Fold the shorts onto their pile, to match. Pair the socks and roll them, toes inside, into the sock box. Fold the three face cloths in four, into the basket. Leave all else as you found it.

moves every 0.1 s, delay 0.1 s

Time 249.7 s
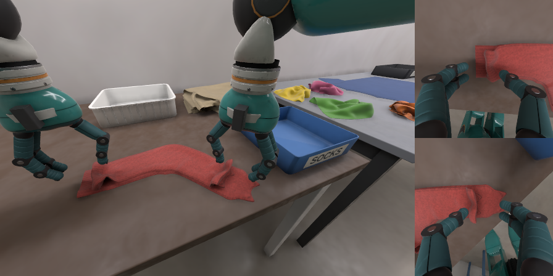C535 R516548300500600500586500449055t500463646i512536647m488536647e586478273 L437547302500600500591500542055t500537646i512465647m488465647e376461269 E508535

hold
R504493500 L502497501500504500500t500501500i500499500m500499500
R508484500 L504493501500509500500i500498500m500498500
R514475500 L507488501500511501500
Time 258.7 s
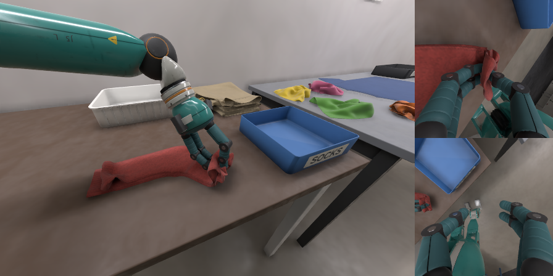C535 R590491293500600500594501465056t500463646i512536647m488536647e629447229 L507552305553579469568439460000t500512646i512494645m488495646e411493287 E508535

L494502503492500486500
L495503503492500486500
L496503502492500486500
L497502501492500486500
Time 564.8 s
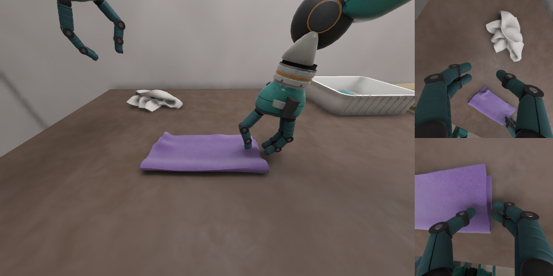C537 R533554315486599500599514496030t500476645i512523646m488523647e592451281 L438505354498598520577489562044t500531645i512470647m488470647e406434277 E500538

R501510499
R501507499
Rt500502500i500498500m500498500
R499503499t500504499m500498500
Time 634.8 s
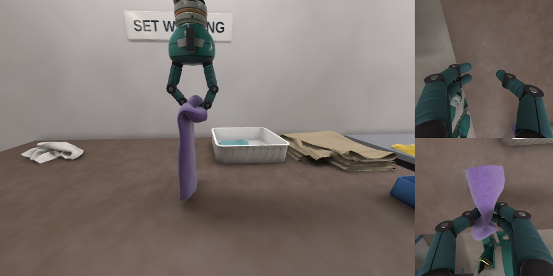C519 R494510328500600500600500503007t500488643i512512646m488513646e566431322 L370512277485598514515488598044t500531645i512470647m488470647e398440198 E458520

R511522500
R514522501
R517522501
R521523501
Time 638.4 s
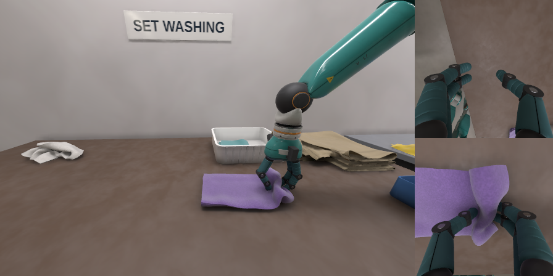C519 R550562331500600500600500504026t500478646i512521646m488521647e602451316 L370512277485598514515488598044t500531645i512470647m488470647e398440198 E458520

R503500500t500490500i500503500m500503500
R503500500t500490500i500504500m500504500
R502501500t500491500i500504500m500505500
R502501500t500492500i500506500m500506500
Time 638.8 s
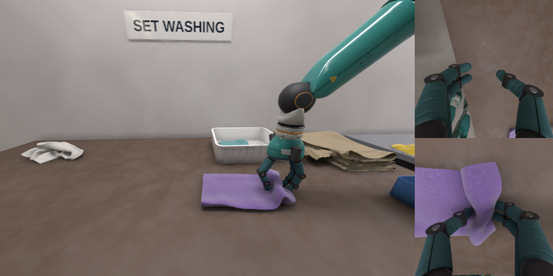C519 R551562331500600500600500504039t500468645i512525647m488525647e603451316 L370512277485598514515488598044t500531645i512470647m488470647e398440198 E458520

R503500501t500494500
R503500500t500493500i500506500m500506500
R503501500t500495500
R503501500t500494500i500506500m500506500
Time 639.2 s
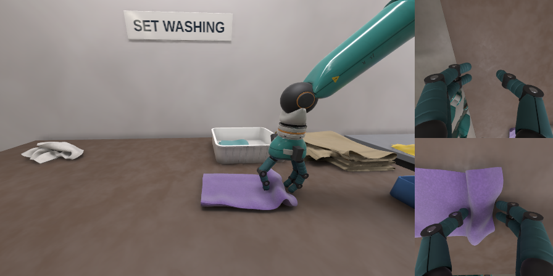C519 R553562331500600500600500504052t500462645i512531647m488531647e604451315 L370512277485598514515488598044t500531645i512470647m488470647e398440198 E458520

R503500501t500496500i500504500m500504500
R503500500t500495500i500506500m500505500
R503501500i500504500
R503501500t500495500i500506500m500505500
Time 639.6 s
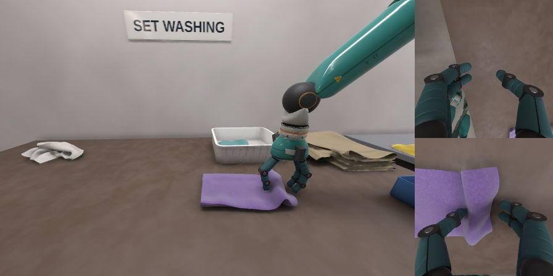C519 R554562331500600500600500504062t500457645i512536647m488536647e605451314 L370512277485598514515488598044t500531645i512470647m488470647e398440198 E458520

R503500501i500504500m500504500
R503500500t500498500
R502497500t500500501i500501500
R500493500t500503501
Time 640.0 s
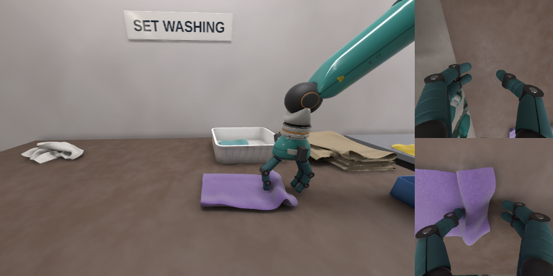C519 R555562331500600500600500504070t500453645i512541647m488540647e606451313 L370512277485598514515488598044t500531645i512470647m488470647e398440198 E458520

R499487501t500504500i500497500m500497500
R499484500t500503500i500499500m500499500
R499484500t500502500i500497500m500497500
R497486500t500507499i500494499m500494499
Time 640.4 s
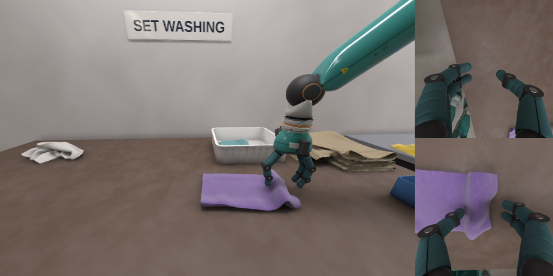C519 R555556331500600500600500504065t500457646i512539647m488539647e609449310 L370512277485598514515488598044t500531645i512470647m488470647e398440198 E458520

R492489500t500502500i500499500m500499500
R486492499t500506500i500497500m500497500
R478494499t500500501i500503500m500503500
R472495499t500501500i500501500m500502500
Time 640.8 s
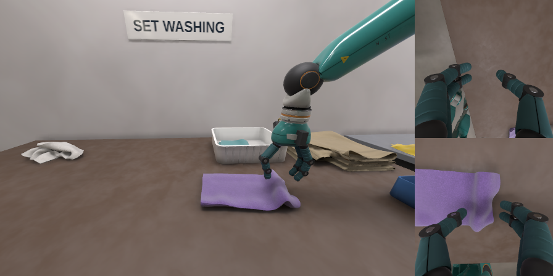C519 R551552330500600500600500504057t500462645i512536646m488536647e607449312 L370512277485598514515488598044t500531645i512470647m488470647e398440198 E458520

R470495498t500499500m500502500
R470496498t500501500m500499500
R476497499m500499500
R484498500
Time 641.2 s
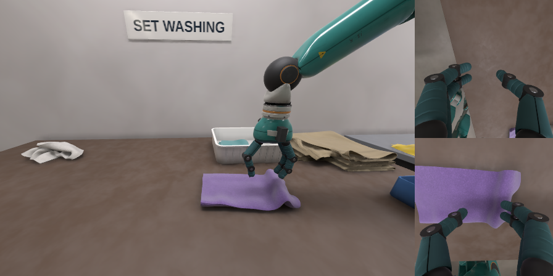C519 R538550330501600500600499504058t500462646i512537646m488537646e597449318 L370512277485598514515489598044t500531645i512470647m488470647e398440198 E458520

R492499500
hold
hold
hold
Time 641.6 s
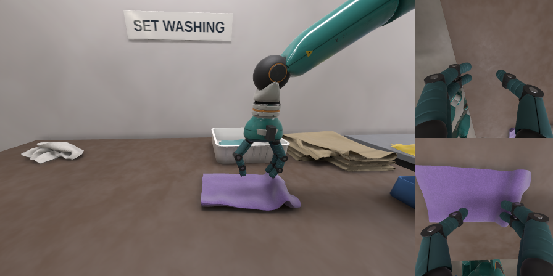C519 R535550330500600500600500504058t500462646i512537646m488537646e596449319 L370512277485598514515488598044t500531645i512470647m488470647e398440198 E458520

R497507500500501500500
R494513500500502500500
R493516501500503500500
R493515501
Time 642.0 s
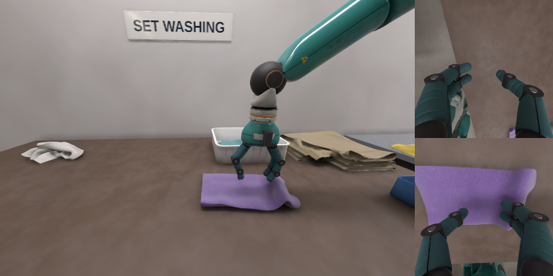C519 R533554330500600500600500501058t500462646i512537646m488537646e592451322 L370512277485598514515489598044t500531645i512470647m488470647e398440198 E458520

R493515501500502500500
R493515500500503501500
R493515500500503500500e487505506
R494514500500502500500e486504506
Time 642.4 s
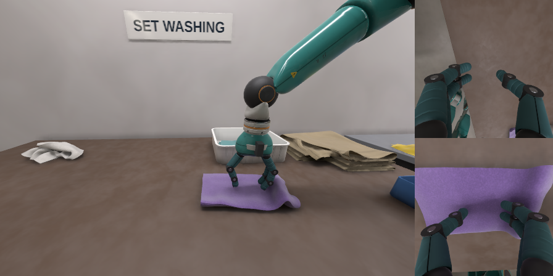C519 R530561330500600500600500497058t500462646i512537646m488537646e587454325 L370512277485598514515489598044t500531645i512470647m488470647e398441198 E458520

R496509501
Rt500499500
Rt500501500i500496500m500497500
Rt500504499i500497500
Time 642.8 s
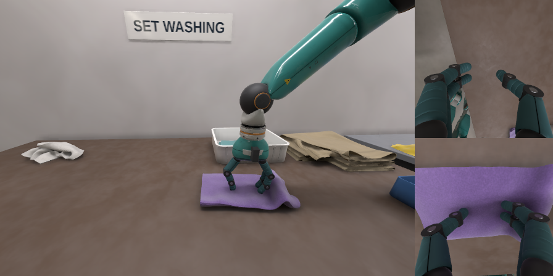C519 R529562331500600500600500496057t500463646i512538646m488537646e584454326 L370512277485598514515488598044t500531645i512470647m488470647e398441199 E458520

Rt500508499i500494500m500494500
Rt500512498i500491499m500491499
Rt500511498i500491499m500491499
Rt500510498i500491499m500491499
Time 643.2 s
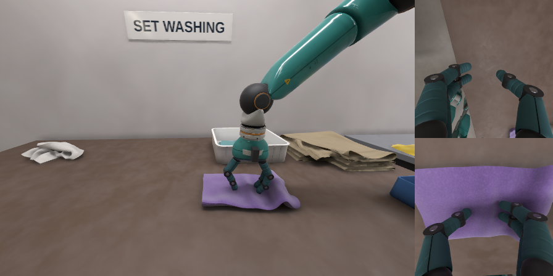C519 R529562331500600500600500497041t500473644i512531645m488531645e584454326 L370512277485598514515489598044t500531645i512470647m488470647e398441199 E458520

Rt500508499i500492500m500493500
Rm500494500
Rt500505500i500494500m500494500
hold
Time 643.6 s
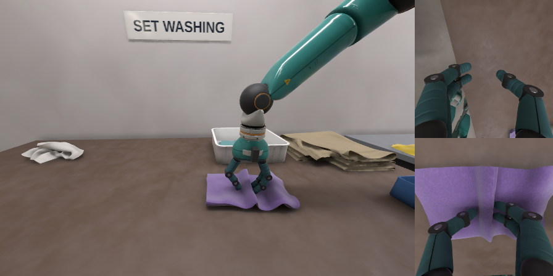C519 R529563331500600500600500497027t500480643i512525645m488524645e584454326 L370512277485598514515488598044t500531645i512470647m488470647e398441198 E458520

Rt500504500i500495500m500496500
Rt500504500i500495500m500496500
Rt500505500i500495500m500495500
Rt500506499i500494499m500494499
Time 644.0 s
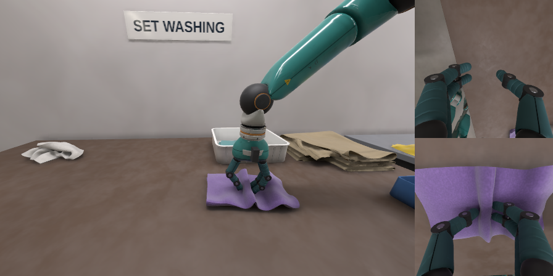C519 R529563331500600500600500497020t500484643i512521645m488520645e584454326 L370512277485598514515488598044t500531645i512470647m488470647e398441198 E458520

Ri500494499m500494499
Rt500505498i500493499m500494499
Rt500505498m500495499
Rt500505499
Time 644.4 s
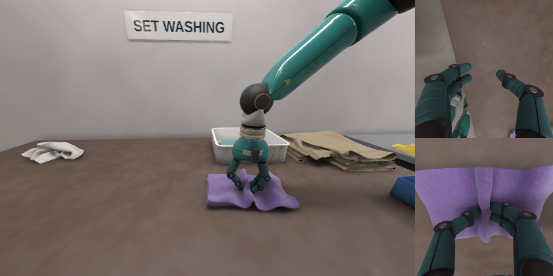C519 R529563331500600500600500497011t500488642i512516645m488515644e584455326 L370512277485598514515488598044t500531645i512470647m488470647e398441198 E458520

Ri500495499m500496499
hold
Rt500504499m500496500
Ri500495499
Rt500505498m500496499
Ri500494499m500495499
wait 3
Rt500506499
hold
Rm500495499
Rt500506498i500494499m500494499
R500501500i500493498
R500497500t500506497
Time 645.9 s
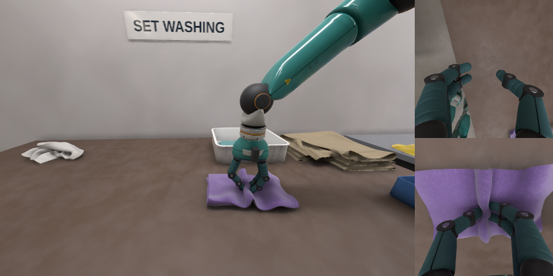C519 R529562331500600500600500496008t500489644i512515646m488514646e584454326 L370512277485598514515488598044t500531645i512470647m488470647e398441198 E458520

R500491500t500507497m500493498
R500483500
R500475500
R500470500
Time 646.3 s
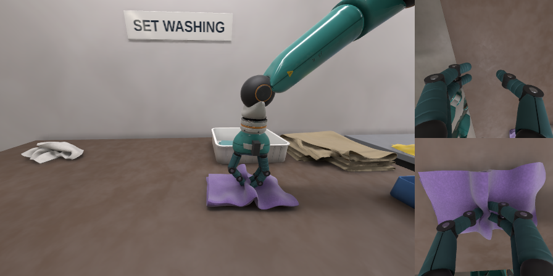C519 R529556331500600500600500496006t500490643i512513645m488514646e588452324 L370512277485598514515488598044t500531645i512470647m488470647e398440198 E458520

R500467500
R501467500
R500469500
R500471502
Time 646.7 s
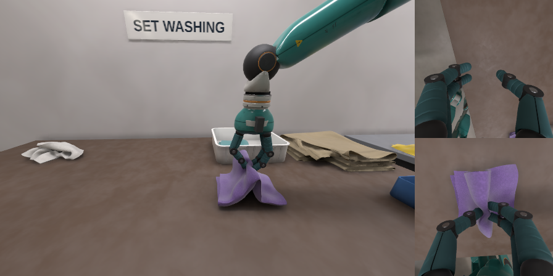C519 R529542331500600500600500496006t500490643i512513645m488514646e594447320 L370512277485598514515488598044t500531645i512470647m488470647e398440198 E458520

R500470505
R501468508
R501467511500499500500e505490494
R501466514
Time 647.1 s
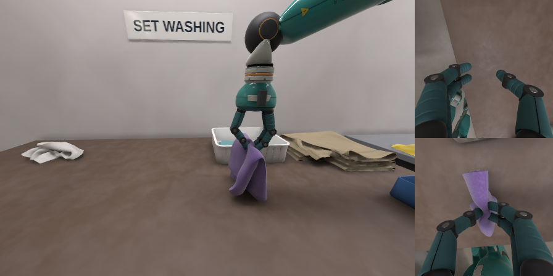C519 R529528334500600500600500497006t500490643i512513645m488514646e598444316 L370512277485598514515488598044t500531645i512470647m488470647e398441198 E458520

R501466516500499499500
R502468516
R501470516500499500500
R501474515
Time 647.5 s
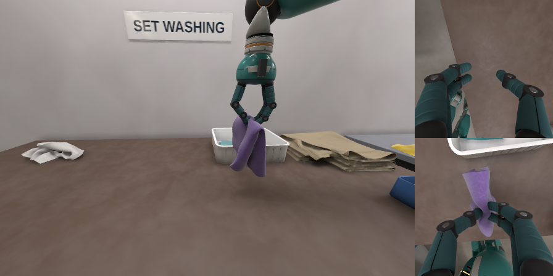C519 R530514340500600500600500498006t500490643i512513645m488514646e599442315 L370512277485598514515489598044t500531645i512470647m488470647e398441198 E458520

R501479513
R501485509500499499500
R500490506
R500495503
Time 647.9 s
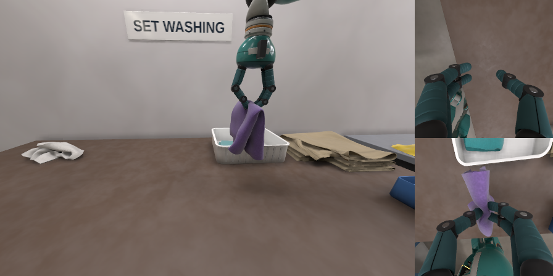C519 R530506345500600500600500499006t500490643i512513645m488514646e598441315 L370512277485598514515488598044t500531645i512470647m488470647e398441198 E458520

hold
hold
hold
hold
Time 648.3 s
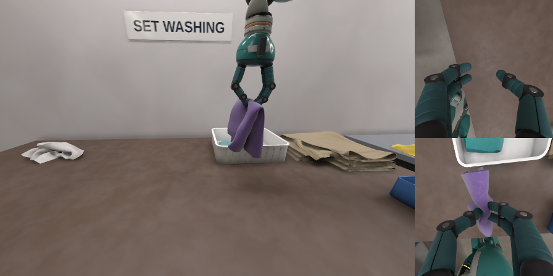C519 R530506345500600500600500499006t500490643i512513645m488514646e598441315 L370512277485598514515488598044t500531645i512470647m488470647e398441198 E458520

hold
hold
hold
hold
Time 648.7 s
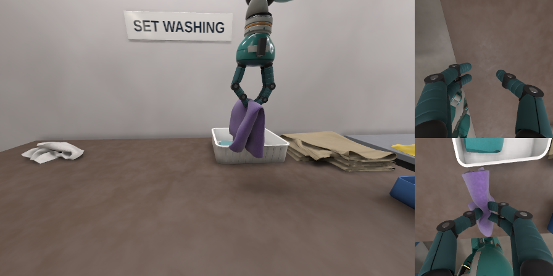C519 R530506345500600500600500499006t500490643i512513645m488514646e598440315 L370512277485598514515488598044t500531645i512470647m488470647e398441198 E458520

hold
hold
hold
hold
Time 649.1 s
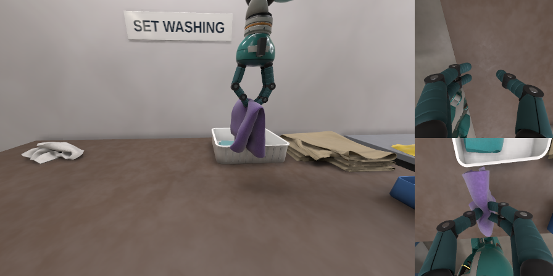C519 R530506345500600500600500499006t500490643i512513645m488514646e598440315 L370512277485598514515488598044t500531645i512470647m488470647e398441198 E458520

hold
hold
hold
hold
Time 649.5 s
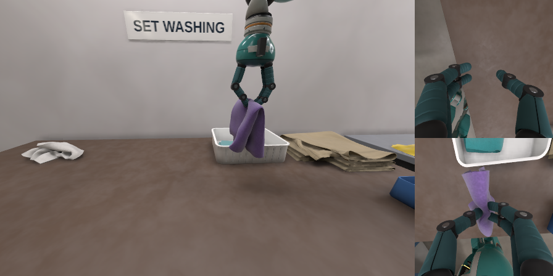C519 R530506345500600500600500499006t500490643i512513645m488514646e598440315 L370512277485598514515488598044t500531645i512470647m488470647e398441198 E458520

R499500505
R498499510500499500500
R497499518
R496499526500499500500
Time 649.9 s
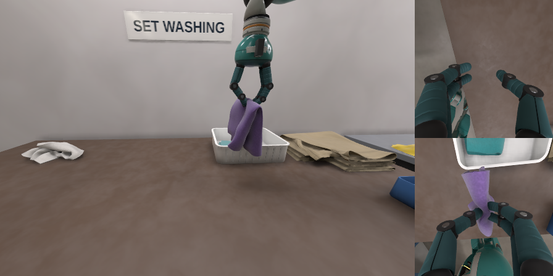C519 R529506349500600500600500500006t500490643i512513645m488514646e596440316 L370512277485598514515488598044t500531645i512470647m488470647e398441198 E458520

R495499532
R494498536501499500500
R494498539501499500500e476498510
R494498541
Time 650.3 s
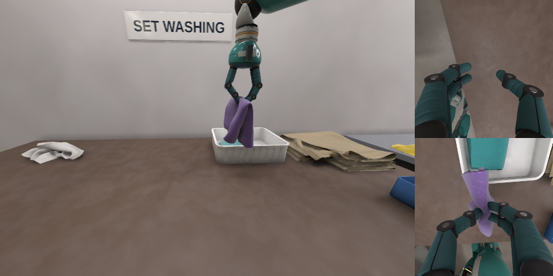C519 R527505364501600500600499502006t500490643i512513645m488514646e587440320 L370512277485598514515489598044t500531645i512470647m488470647e398441198 E458520

R493498540501499501500
R493499537
R494499533501499500500
R495500529
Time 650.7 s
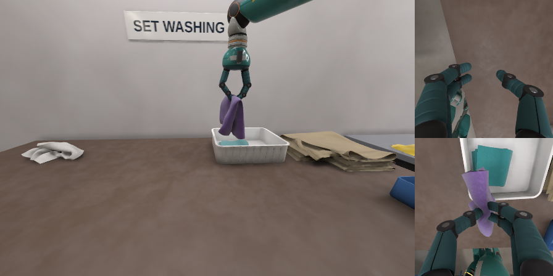C519 R525504380500600500600500503006t500490643i512513645m488514646e575442325 L370512277485598514515489598044t500531645i512470647m488470647e398441198 E458520

R494502524
R493505521500499500500
R491508519
R491511517
